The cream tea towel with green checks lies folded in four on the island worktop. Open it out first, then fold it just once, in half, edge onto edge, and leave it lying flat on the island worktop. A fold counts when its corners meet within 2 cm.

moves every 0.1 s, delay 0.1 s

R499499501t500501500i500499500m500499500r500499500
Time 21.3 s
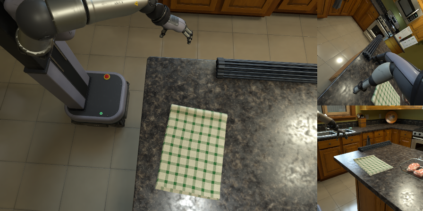C571 R515670378500600500600500493081t513490603i518589604m503590605r489590602e430604341

R499500498500502500500t500505501i500497501r500496500
R500501493500504500500t500520504i500489503m500494501
R500503484500509500500t500509502i500494501m500498500
R501505475500513499500t500498500i499500500m500498500
R501508466500518499500i500505499
R501509460500521499500i500504499
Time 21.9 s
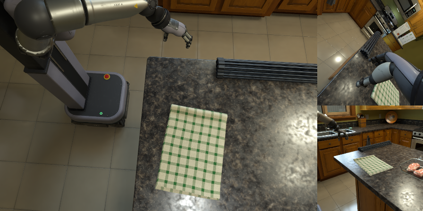C571 R515671373500600501599500484070t513501606i518581606m503586606r490586602e429604341

R501509458500522500500e498499500
R501509456499523500500e500500499
R501509456499523500500e502501499
R501510456499523499500e503502500
R501510456500523499500
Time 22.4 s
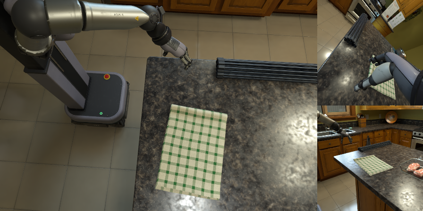C571 R516676355501600500589499455078t512493604i517582606m503586605r489586602e429603341

R501509456500523499500
R501509457500523499500
R501509457499523499500
R501510457499523500500
R501509457499523500500e512510497
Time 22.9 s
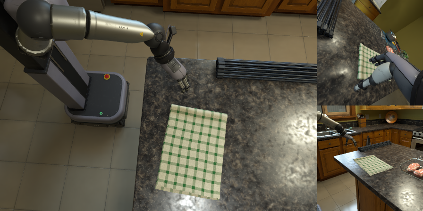C571 R517680337502600500569499428078t512493604i517582606m503586605r489586602e431605341

R501509457500523499500e513512494
R501509456500523499500
R501509456500523499500
R501510457499523499500
R501510457499523499500
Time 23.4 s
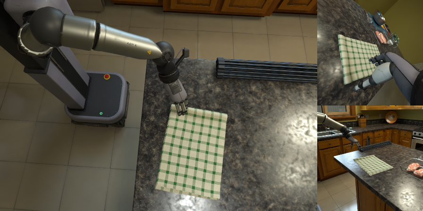C571 R517684318503600500542499409078t512493604i517582606m503586605r489586602e436610339

R501509457499523499500
R501509456500523499500e518524490
R501509456500523499500e518527489
R501510457500523500500e519531489
R501510458500523500500e520535491
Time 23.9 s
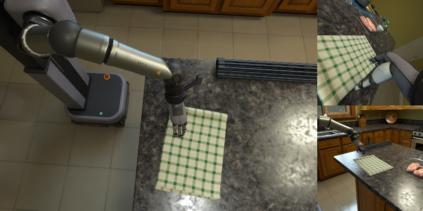C571 R518688299503600499510499400078t512493604i517582606m503586605r489586602e444618336

R501514463499520499500
R500519470499516499500
R500525480499511499500
R499530489
R499529496
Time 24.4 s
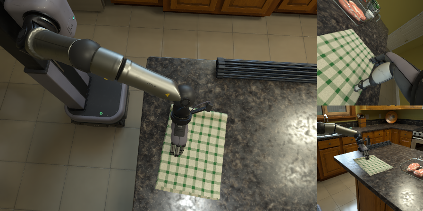C571 R519695284503600498483498401078t512493604i517582606m503586605r489586602e451632333

R499524499
R499515501500500500500
hold
hold
hold
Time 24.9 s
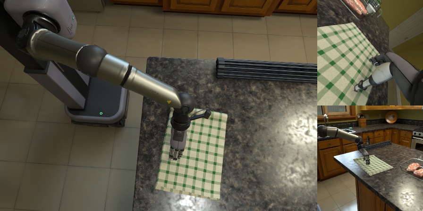C571 R519705283503600498481498402078t512493604i517582606m503586605r489586602e453637333

hold
hold
hold
R499497502
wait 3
R499499501
R499500501
R499503501
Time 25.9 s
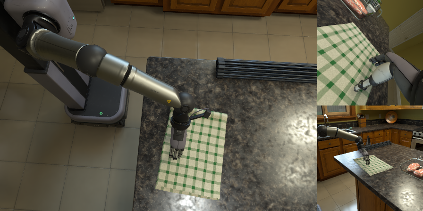C571 R519705283503600498481498402078t512493604i517582606m503586605r489586602e453637333

R499505501
R499506501
R499505501
R499505501
R499505501
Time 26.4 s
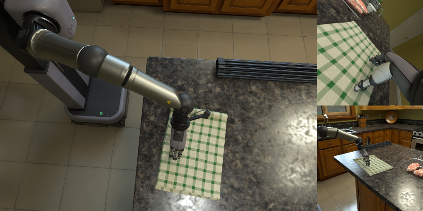C571 R519707283503600498481498402078t512493604i517582606m503586605r489586602e454638333

R499506501
R499506501
R499506501
R499505501
R500505501
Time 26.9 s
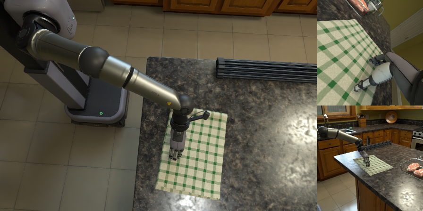C571 R519710283503600498481498402078t512493604i517582606m503586605r489586602e454640333

R500505500
R499499501i500504499
Ri500505498
Rm500499500
Ri500503499
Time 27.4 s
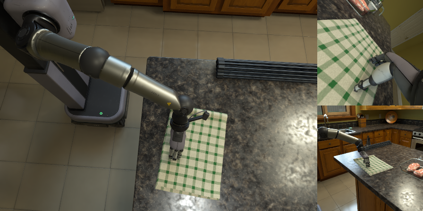C571 R519710283503600498481498402079t512493604i517584606m503586605r489586602e454640333

Ri500502499
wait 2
R496499501500499500500
R490500502500498500500
R481500502500497500500
R472500503500496500500
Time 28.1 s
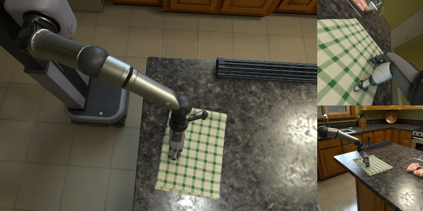C571 R517710283503600498482498402078t513493604i517583606m503585605r489586602e454639333

R466501503500496500500i501504499
R464501503500495500500
R464501503500495501500i501504498
R464501504500495501500i500502499
R467501503500496501500i499500500
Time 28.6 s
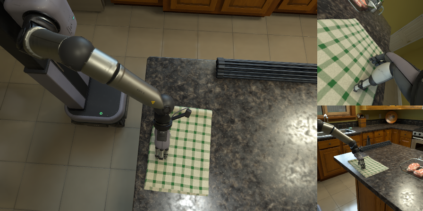C571 R504711284503600498489498401080t513493604i518585606m504585605r489586602e447626331

R473501503500497500500i500501500
R482501502500498500500t498501500
hold
R496501501m500501500
hold
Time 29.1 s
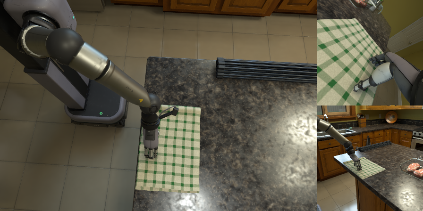C571 R496711285504600498493498400080t513493604i518585605m504586605r489586602e442619332

hold
R500495500t498501500m499500500
R501489497t499506501i500498500m499495500r500496500
R503482489t500513501i500490500m500487501r500488500
R506478479t501512500i500490500m500487500r500488500
R511480465t500510499i500490499m500488500r500488500
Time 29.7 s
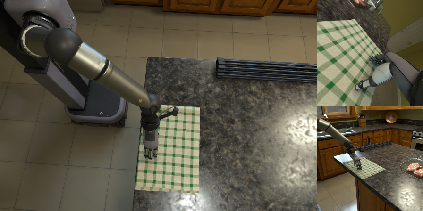C571 R496708284503600498493498400071t512498605i518582606m503581605r490582602e440618332

R514485454t500508499i500490499m500488499r500488500
R517490446499500501500i500489500m500495500r500495500
R517492444t500506500i500495500m500495500r500495500
R516492445i500495500m500497500r500497500
R515493449t500504500
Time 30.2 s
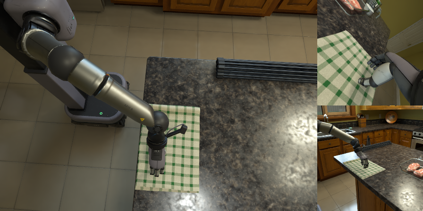C571 R502702265502600498493498400043t513511604i518566605m503567605r490567602e441627324

R511494459t501514498i500491499m500496499
R507496470t500502500i500499500m500499500
R503496483t501512498i500494499m500496499
Rt499495501i500504501m500501501
hold
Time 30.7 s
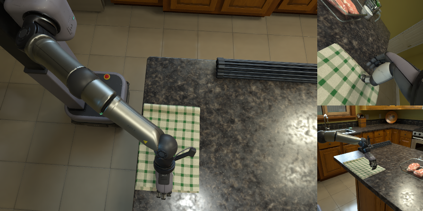C571 R506701249502600498493498400029t513520604i518561605m503563605r490564602e446645319

hold
R500499501
hold
hold
hold
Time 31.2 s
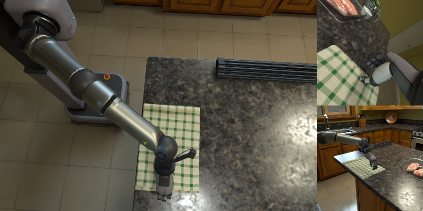C571 R506700248502600497493498400035t512516605i518564606m503563605r490564602e446647319

R499503502499500499500
R499509502
R500516502
R500520502
R500519502
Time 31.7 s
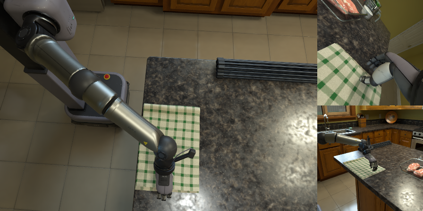C571 R507704248503600497493497400035t512516605i518564606m503563605r490564602e446647319

R500514502
R499507502
hold
R499500501
hold
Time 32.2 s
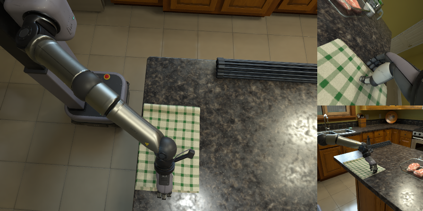C571 R507709249503600497493497400035t512516605i518564606m503563605r490564602e447650319

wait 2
R499499501
R499500501
R499502501
R499502501
R499503501
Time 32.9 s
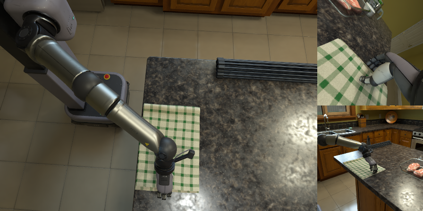C571 R507709249503600497493497400035t512516605i518564606m503563605r490564602e447651319

R499502501
R499503502
R499504502
R499499501t501499500
hold
hold
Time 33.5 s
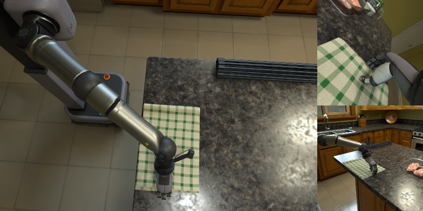C571 R507710249503600497493497400035t513516604i518564606m503564605r490564602e447651319

Rt500498500
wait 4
Ri500498500m500499500r500499500
R499500502t500504499i500496499m500498499r500493500
R500500503t501518496i500489497m500494498
R500499504t500504501i500495500m500495500r500495500
R500499505t500502501r500498500
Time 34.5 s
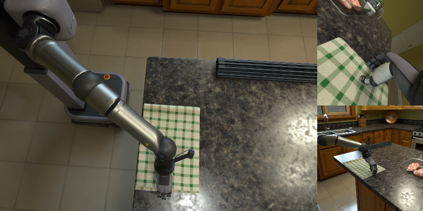C571 R507710249503600497493497400029t513519603i518559605m503561605r490559602e447651319

R499499505t500499502i500499501m500497501r500497500
R499500505t500501500i500499500m500499500r500495500
R499500505t502518494i499489497m500494498r500495500
R499500505t504531485i499481493m500490496r500495500
R499499505t505535480i499477490m500488495
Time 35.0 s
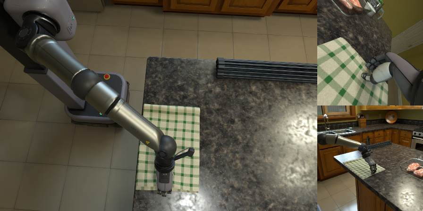C571 R507710250503600497493497400016t513527603i518555605m503556605r490554602e447649319

R499500505t504527484m500490497r500497500
R500500505i499481492r500497500
R500500505t503525485i498480491m501493498
Rt503525484i498479491m501492497r500497500
Rt503525484i496478490m501491497r500497500
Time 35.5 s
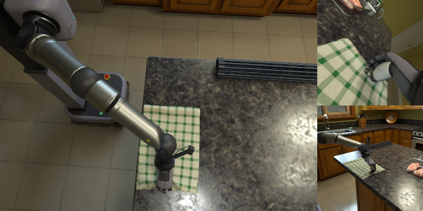C571 R507710252503600497493497400000t515539600i520550604m503549603r490549603e447647320

Ri497477489r500497500
Rt504526483i499476489m500490496
Rt504526483i498475489r500498500
hold
Rt504527482i498475488m501490495r500498499
Ri498474488m501489496r500498499
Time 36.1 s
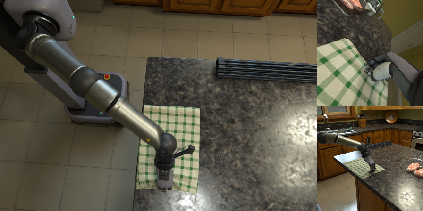C571 R507710252503600496493497400000t514539600i518551606m503548604r489545602e447646320

R500498501i498474487m501489495
R499494503t505528481
R499488505t505529481m502489495r500498500
R499479507
R500472508i499473487
R499473508
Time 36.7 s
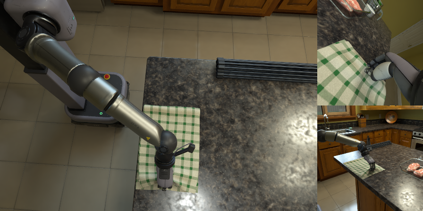C571 R507706254503600497493497400000t513539601i517551606m503548605r489543602e447643320

R499478507m501488494
R499486505t505529480r500499500
Rt505530480
Ri498472486
R499498501
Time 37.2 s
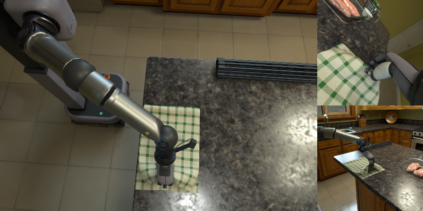C571 R507700255503600497493497400000t514539601i518551606m504548605r489542602e445637321

Rr500499500
Rm500487493
R499498502m500487494
R500494507500499499500t505530479
R500489515499499499500
R501480527498498499500r500499500
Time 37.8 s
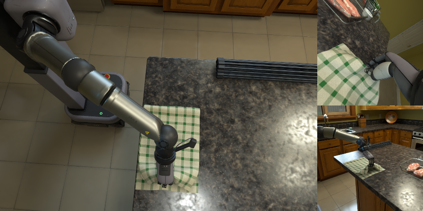C571 R507699256504600497493497400000t513540601i519550606m503547605r489542602e445637322

R502472537498498499500
R502466545497497498500
R501463549497497498500e486458524
R501462551497497498500
R501462553497497498500
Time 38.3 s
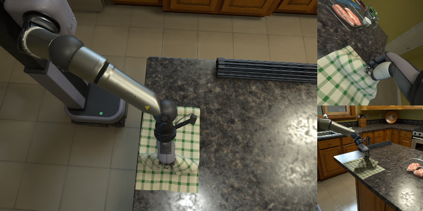C571 R509687272506600493497493400000t513540601i519550606m503547605r489541603e442622329

R502466555497497498500
R502470557497496498500
R503475559497496498500e490475532
R503479561497496498500e490479533
R503482562496496498500e492482534
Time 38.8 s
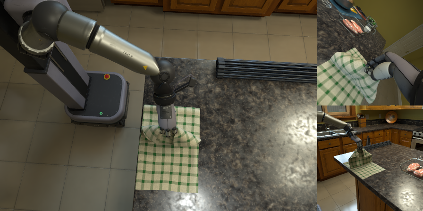C571 R510674295510599489502489401000t513540601i519550606m503547605r489541603e437608343

R503484563496496498500
R503485563496496498500
R503487563497496497500
R503492562497496497500t505530479e495493534
R503499561497496498500e497497534
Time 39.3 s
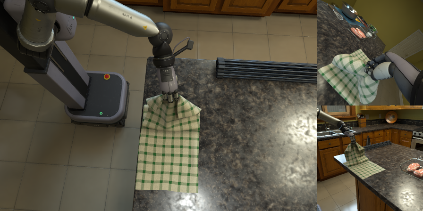C571 R512668321515598484507483402000t513540601i519550606m503547605r489541603e434601358

R503509560497496498500e501501534
R503517560497497498500e505505536
R503523559496497498500e507509536
R503526559496496498500e510511530
R503527559497496498500e512512518
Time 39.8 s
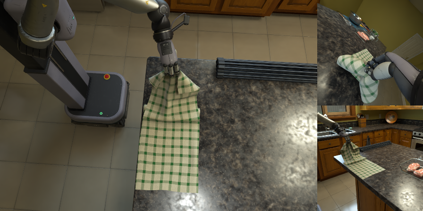C571 R514673345519596480511478403000t513540601i519550606m503548605r489541603e434602373

R503527559497496497500e516514508
R503527558497496497500e519517507
R503528557497496497500e521520509
R503531555497497498500e524525510
R503534553498497498500e527530508
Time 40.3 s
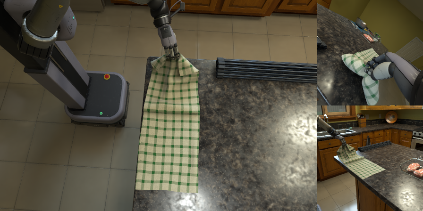C571 R515685369523594476515472405000t513540601i519550606m503548605r489541603e441608379

R503538551e530536505
R502540549499498499500e531542504
R502540545e529545505
R502537541499499499500e525545507
R501529533e519539506
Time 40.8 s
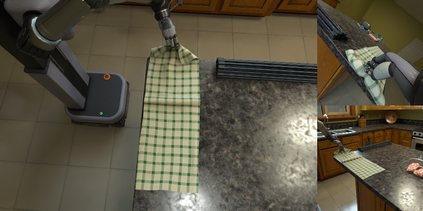C571 R517701389525593475518470406000t513540601i519550606m503548605r489541603e453623382

R501521524e513530504
R500512513e507518501
R499505506500499499500
hold
hold
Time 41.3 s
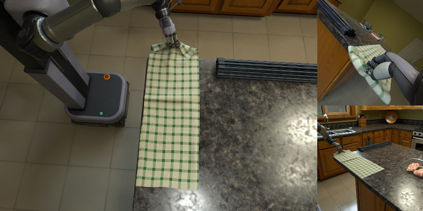C571 R517708397526593474518469407000t513540601i519550606m503548605r489541603e458635384

hold
hold
hold
R500500499
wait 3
Rt505529480
Rt503517490i498483492m501494496r500506500
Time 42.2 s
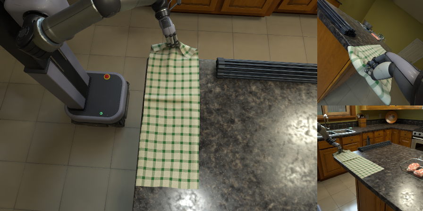C571 R517708397527593474518469407000t513540601i519550606m503548605r489541603e458635383

Rt500494501i498500498m501507499r500512500
Rt499478503i498512499m501514500r500520500
Rt499474503i498515499m501515500
Rt500476502i498514500r500511500
Rt500490501i499506500m500504500r500505500
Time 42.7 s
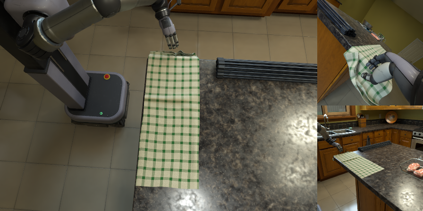C571 R517708397527593474518469407028t512521604i518560605m504561605r489560603e458635383

Rt500498500i499501500
Rt500502500i500499500
hold
hold
hold
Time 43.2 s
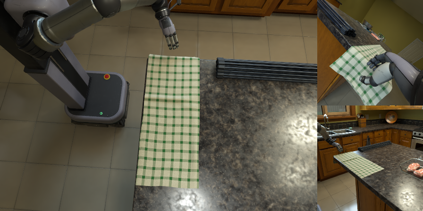C571 R517708397527593474518469407035t513516604i517563605m504563605r489563603e458635383

R499492502
R499484503t500495500i500504500m500505500r500505500
R496474499501502501500t500492500i500507500m500508500r500508500
R493467491502503502500i500507500m500507500
R488466477505507505500e493473471
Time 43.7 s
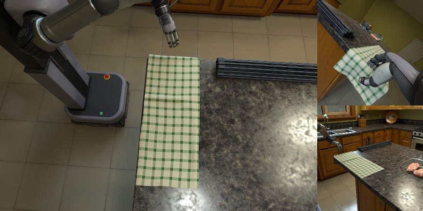C571 R517703397526593475517470406044t513511604i517568605m504568605r489568603e457632383

R482468463508510508500e492471458
R478472452510512509500e490472448
R476475446511513510500e487474444
R476479444511513510500e484479443
R476482442510513510500e482483444
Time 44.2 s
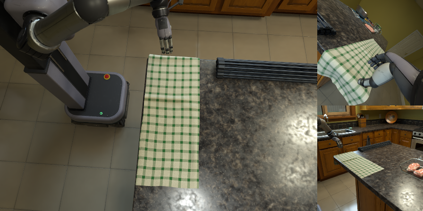C571 R509691380512598484506483402050t513508604i517570605m504571605r489570603e453621366

R477490442508511507500e481488446
R477498441506508504500e479492448
R478507441505506502500e478496450
R479512441504505501500e477500453
R480514442503504500500e477503456
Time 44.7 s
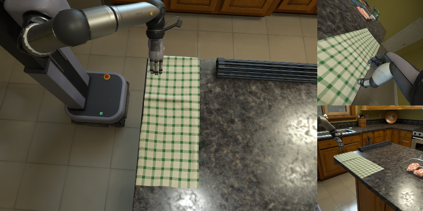C571 R500689356503600494494494400050t513508604i517570605m504571605r489571603e445616344

R482514446502504500500e478505460
R485511457502503500500
R489508470
R494504483
hold
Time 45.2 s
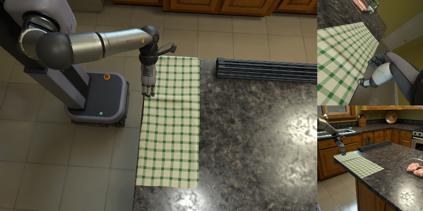C571 R493694336503600497490497401050t513508604i517570605m504571605r489571603e437617328

hold
hold
hold
R498505499
R496510498
R494519496
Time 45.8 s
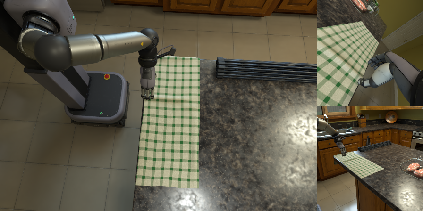C571 R493696335503600497489497401050t513508604i517570605m504571605r489571603e436617327

R493524495500501500500
R493526496e505511494
R494525497
R496522499
R498518500
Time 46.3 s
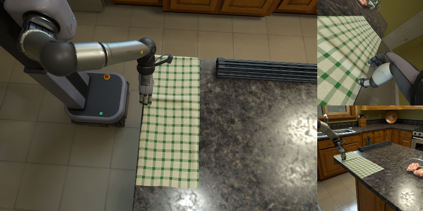C571 R491705333503600497489497401050t513508604i517570605m504571605r489571603e438621325

R499513501
R499508501
R500504501
hold
hold
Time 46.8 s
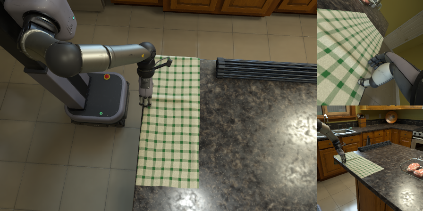C571 R490710333503600497489497401050t513508604i517570605m504571605r489571603e440623326

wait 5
Rt500506500i500495500m500495500r500495500
hold
Rt500506500i500495500m500495500r500495500
Rt500505500i500495500m500495500r500495500
Rt500504500i500495500m500495500r500494500
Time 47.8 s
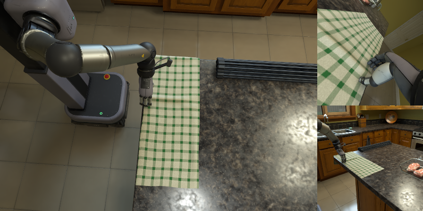C571 R490710333503600497489497401040t513513604i517565605m504566605r489566603e440623326

Rt500504500m500495500r500494500
Rt500504500i500496500m500495500r500494500
Rt500504500i500496500m500495500r500494500
Rt500504500i500496500m500495500r500494500
Rt500504500i500496500m500495500r500494500
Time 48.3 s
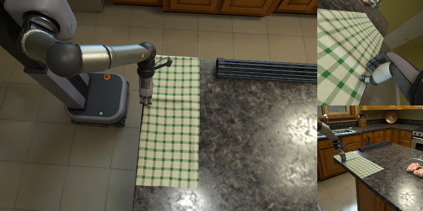C571 R490710333503600497489497401027t513519604i517559605m504558605r489557603e440623326

Rt500504500i500496500m500495500r500494499
Rt500504500i500496500m500495500r500494499
Rt500504500i500496500m500495500r500494500
Rt500504500i500496500m500495500r500495500
Rt500505500i500496500m500495500r500495500
